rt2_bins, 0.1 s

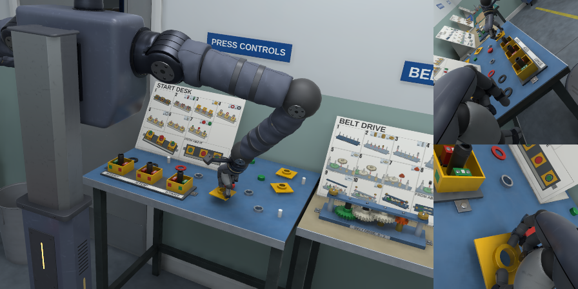R 318 -317 32, 0 0 -100, 82 58 0, 19, tips 17 23 107, 17 69 107, 6 45 62, -10 43 56, -22 42 51. L 398 359 171, -5 -26 -97, 16 95 -26, 19, tips 15 -23 125, 15 -70 125, 6 -43 74, -10 -41 66, -22 -39 59. Camera -843 -676 700, 88 30 -38, 36 -93 8

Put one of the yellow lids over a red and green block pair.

0 128 131 135 128 128 128 246 128 128 128 128 128 128 128 128 128 128 128 128 128 128 128 128 128 128 128 128 128 204 128 128 128 128 128 128 128 128 128 128 128 128 128 128 128
